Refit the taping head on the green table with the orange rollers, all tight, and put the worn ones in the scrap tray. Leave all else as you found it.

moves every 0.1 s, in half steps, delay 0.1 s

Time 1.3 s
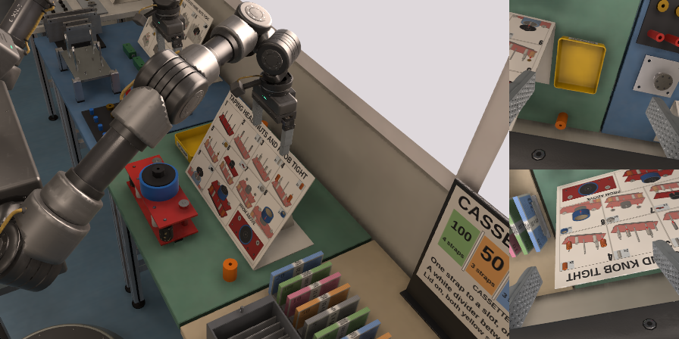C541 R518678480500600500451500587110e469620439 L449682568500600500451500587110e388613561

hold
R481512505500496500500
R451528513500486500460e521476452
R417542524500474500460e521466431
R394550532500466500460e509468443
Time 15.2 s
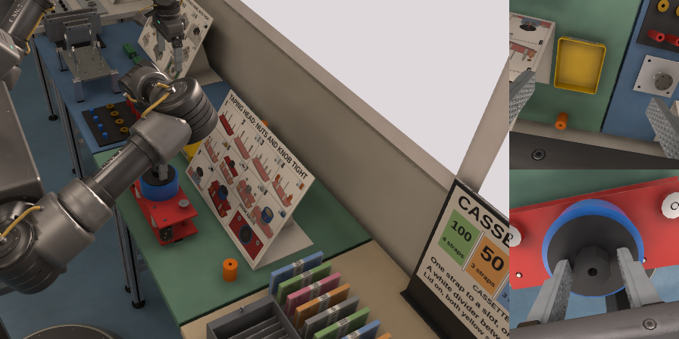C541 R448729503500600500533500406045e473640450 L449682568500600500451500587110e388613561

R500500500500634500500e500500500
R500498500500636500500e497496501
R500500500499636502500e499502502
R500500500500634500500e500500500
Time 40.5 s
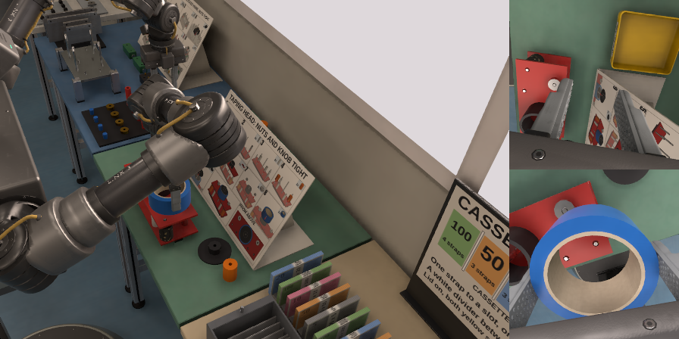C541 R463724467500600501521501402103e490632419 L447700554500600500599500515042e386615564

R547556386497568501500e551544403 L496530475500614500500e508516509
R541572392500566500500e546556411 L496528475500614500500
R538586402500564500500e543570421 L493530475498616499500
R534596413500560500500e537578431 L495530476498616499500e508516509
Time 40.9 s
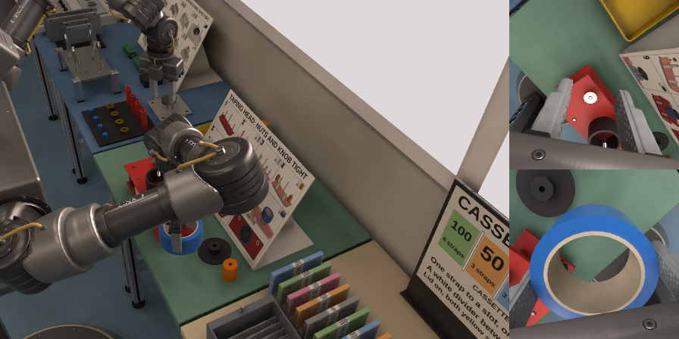C541 R470736449500600501483501401103e499643401 L446705550500600500587500450042e387617564

R528598426498554499500 L493530475500614500500e511518509
R522594441498546499500 L495530476500614500500
R516578461500532500500 L495528476500614500500
R507560476500522500500 L494530474500614500500
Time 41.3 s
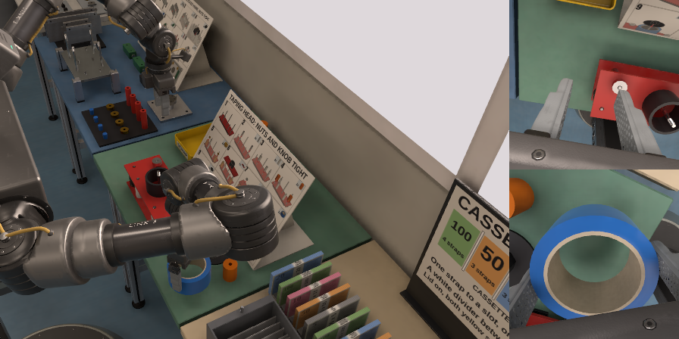C541 R475755437500600500452500412103e504658392 L445711545500600500519500402042e389619565

R502542489 L494530474500616500500e516518504
R498528499 L493530475500614500500e516518504
R499516502 L495532476498614499500e513512501
R499506502 L494532474499616502500
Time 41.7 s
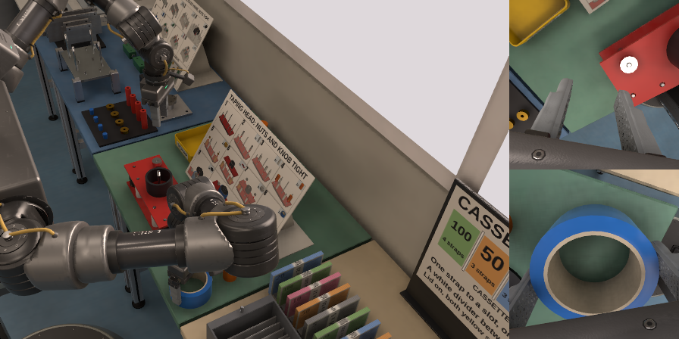C541 R475760436500600500449500414103e505663391 L444717540500600500446500416042e392622565

L497532473500616500500
L498532471500616500500
L497534473500614500500e521524503
L494536471499614502500e524526502
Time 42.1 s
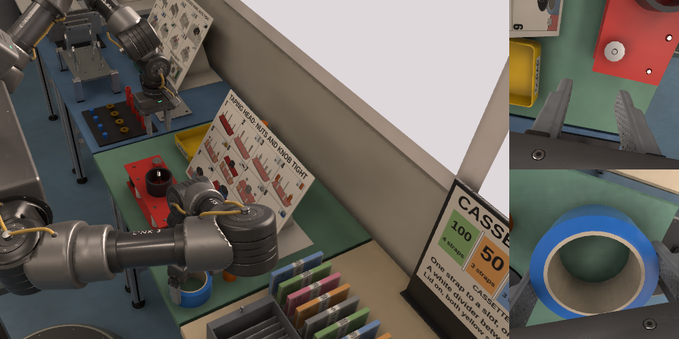C541 R475760436500600500449500414103e505663391 L443724534500600500403500477042e396624564

L495538469499612502500e524522498
L496536470498606499500e523510488
L497532473498590499500e523510488
L499524478500566500500
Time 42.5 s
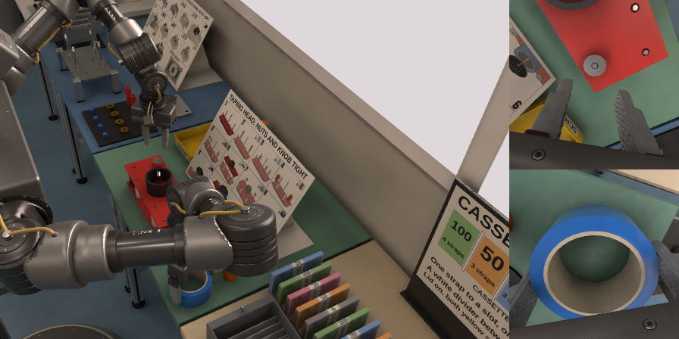C541 R475760436500600500449500414103e505663392 L442729529500600500407500536042e401627563

L498516487500538500500
L500506496500516500500
hold
hold
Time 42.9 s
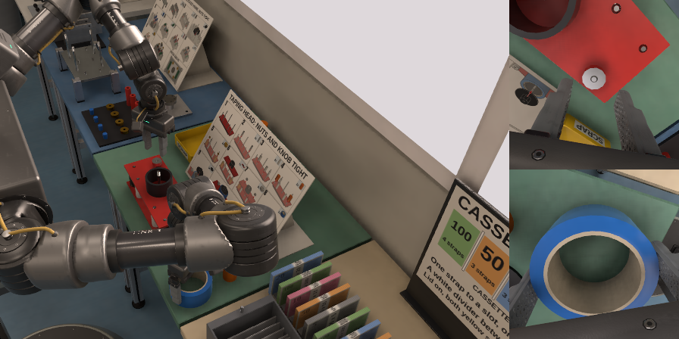C541 R475760436500600500449500414103e505663391 L442732528500600500414500551042e403628562

R500500500
hold
L500500500
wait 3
R500498500
hold
R500498500500500500514
R500500500
hold
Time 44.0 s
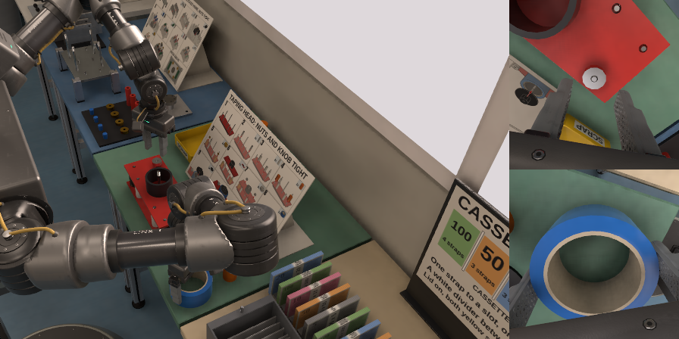C541 R475760436500600500449500414110e505663392 L442732528500600500414500551042e403628562

hold
hold
R498484499
R498462499
R496440511500510500500
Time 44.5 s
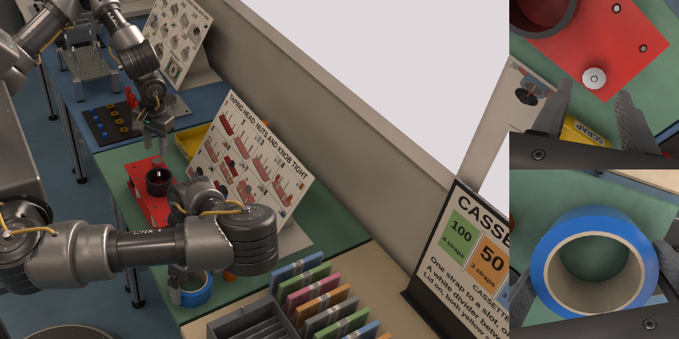C541 R475757436500600500449500414110e505660391 L442732528500600500414500551042e403628562

R493432533500524500460
R486434568500548500460
R482438605500572500460
R477446629500590500460e468454616
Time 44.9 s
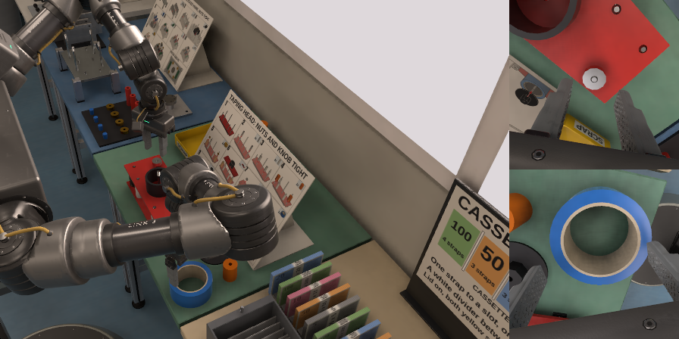C541 R473746444500600500432500427086e502650400 L442731527500600500414500551042e403628562

R476452638500600500464e462462619
R475456636500600500500e458474614
R477458629500596500500e449468605
R478464614502580501500e446464591
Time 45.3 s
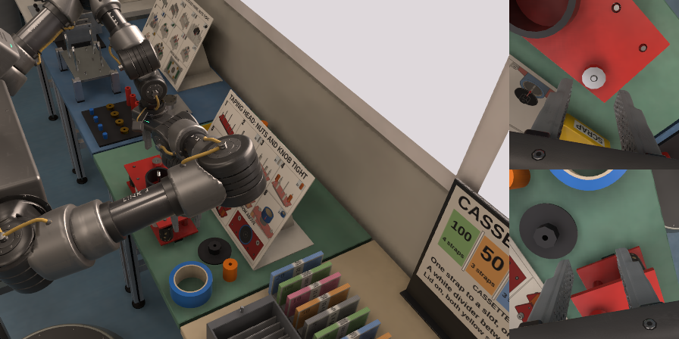C541 R469736470500600500402500482043e493644423 L442732528500600500414500551042e403628562

R483472594502560501500e455476571
R489484560502534501500e472490544
R496494528e488500521
R500498504500504500500
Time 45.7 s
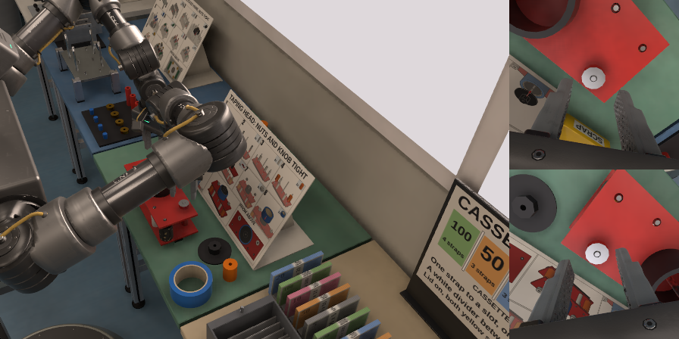C541 R466732486500600500402500518043e487640433 L442732528500600500414500551042e403628562

hold
hold
R500518500 L500516500
R502534501 L500534500
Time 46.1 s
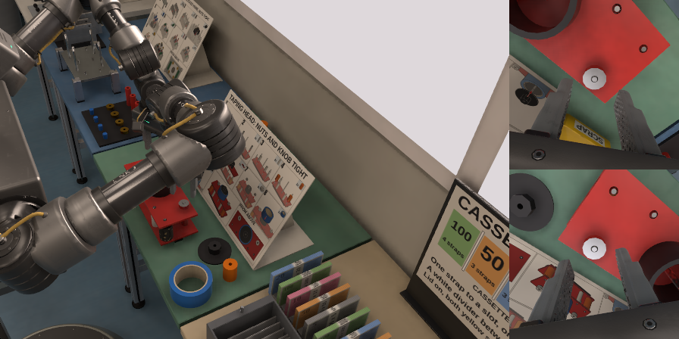C541 R466732486500600500402500519043e487641433 L442732528500600500414500551042e403628562

R502542501 L500540500
R502534501501500498500 L500534500
R500526500 L501526498
R498522499 L499522497
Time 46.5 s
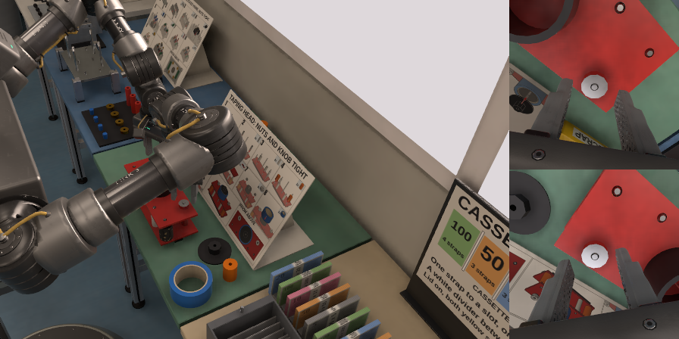C541 R466739487500600500402500519043e488646435 L442739528499600500414500551042e406633563

R498520499 L499520497
R501520498502500501460 L498520499500500500460
R503514499502500501460 L500514500500500500460
R501506498500500500460 L500506500500500500460
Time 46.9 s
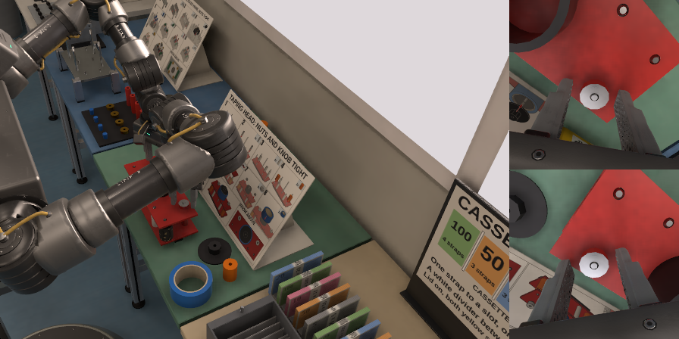C541 R466743487500600501402500519043e489649435 L442743528499600500414500551027e407636563

R500500500
hold
hold
R500500500500500500460
